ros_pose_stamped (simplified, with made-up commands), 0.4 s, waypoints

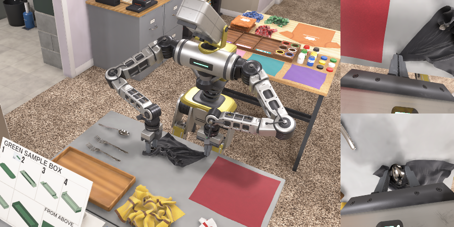R 386 -87 836, 0 -1 -100, -100 2 0, 42. L 287 157 852, 1 -2 -100, -1 -100 2, 2. Base. Camera 1433 566 1952, -71 -38 -59, -50 86 5
right_pose: {position: {x: 0.3856, y: -0.0865, z: 0.8360}, orientation: {x: 0.701, y: -0.714, z: 0.002, w: 0.002}}
right_gripper: {position: 0.0424}
left_pose: {position: {x: 0.2875, y: 0.1566, z: 0.8516}, orientation: {x: 1.000, y: -0.006, z: 0.003, w: 0.009}}
left_gripper: {position: 0.0018}
base: {forward: 0.0000, left: 0.0000, turn_left: 0.000}

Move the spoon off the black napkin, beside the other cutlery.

right_pose: {position: {x: 0.3858, y: -0.0864, z: 0.8358}, orientation: {x: 0.704, y: -0.710, z: 0.002, w: 0.002}}
right_gripper: {position: 0.0024}
left_gripper: {position: 0.0000}
base: {forward: -0.0002, left: 0.0000, turn_left: 0.000}
